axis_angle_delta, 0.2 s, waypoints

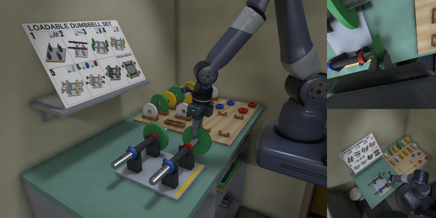R 368 174 122, 13 0 -99, 0 -100 0, 15. Base. Camera 29 863 517, 53 -76 -37, -83 -56 -3

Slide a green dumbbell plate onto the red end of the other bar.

position: 0.0 0.5 0.4; gripper: 0.1
base: 0.0 0.0 0.0
